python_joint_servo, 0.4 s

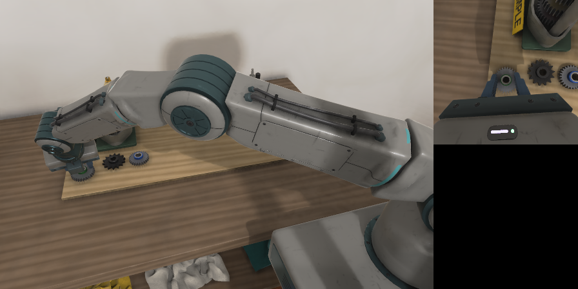R joints -61 71 -10 51 -21 41 -115, 544 595 36, 50 7 -87, 14 -99 0, 37. Torso joints 555. Base. Camera -132 403 613, 74 -20 -64, -27 -96 -1
arm.servo_j([-1.072, 1.231, -0.179, 0.891, -0.360, 0.722, -2.002])
arm.gripper.move(0.037)
torso.move(0.555)
base.move(0.000, 0.000, 0.000)

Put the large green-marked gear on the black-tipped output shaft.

arm.servo_j([-1.072, 1.231, -0.179, 0.892, -0.360, 0.721, -2.002])
arm.gripper.move(0.000)
